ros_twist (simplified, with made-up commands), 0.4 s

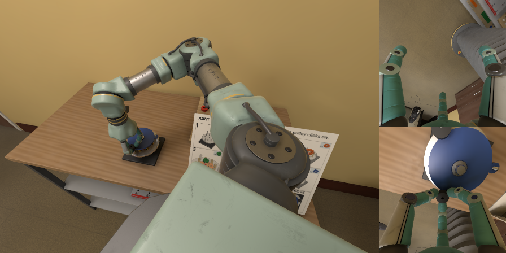R 450 -255 101, 0 0 -100, -99 -16 0, 20, tips 0 -18 146, 16 9 146, -16 8 146. L 346 292 384, 0 0 -100, 0 -100 0, 142, tips 0 82 147, 71 -41 147, -71 -41 147. Base. Head -58 48. Camera 68 -67 622, 35 -57 -74, -85 -53 0

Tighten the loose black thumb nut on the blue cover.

right_twist: {linear: {x: 0.000, y: 0.000, z: 0.000}, angular: {x: 0.00, y: 0.00, z: -1.95}}
right_gripper: {position: 0.005}
right_thumb: {thumb_x: 0.000, thumb_y: 0.000, thumb_z: 0.000}
right_index: {index_x: 0.000, index_y: 0.000, index_z: 0.000}
right_middle: {middle_x: 0.000, middle_y: 0.000, middle_z: 0.000}
left_twist: {linear: {x: 0.000, y: -0.001, z: 0.000}, angular: {x: 0.00, y: 0.00, z: 0.00}}
left_gripper: {position: 0.142}
left_thumb: {thumb_x: 0.000, thumb_y: 0.000, thumb_z: 0.000}
left_index: {index_x: 0.000, index_y: 0.000, index_z: 0.000}
left_middle: {middle_x: 0.000, middle_y: 0.000, middle_z: 0.000}
cmd_vel: {linear: {x: 0.000, y: 0.000}, angular: {z: 0.000}}
head: {pan: 0.00, tilt: 0.00}
